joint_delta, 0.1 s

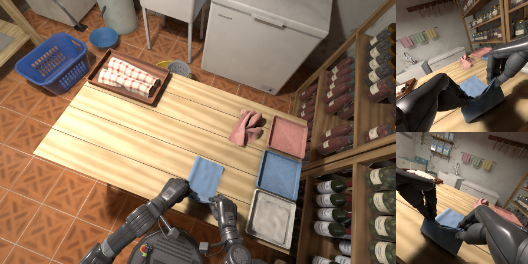R joints 77 45 -98 126 14 -57 102, 451 -46 82, 24 39 -89, 94 12 31, 0, tips 16 38 126, 22 52 126, 3 50 127, -13 47 122, -27 48 109. L joints 16 10 -20 126 16 -77 27, 453 55 82, 23 -38 -90, -94 14 -30, 0, tips 16 -38 127, 22 -52 126, 3 -50 127, -12 -47 122, -28 -49 110. Torso joints 329. Base. Camera 378 65 858, 39 5 -92, 34 -93 9

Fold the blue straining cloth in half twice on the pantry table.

R552484496439654547451500t501526491i497486495m501493496l500500500 L582517486437558436545500t500480494i499510497m501506497l500499500 B500500500
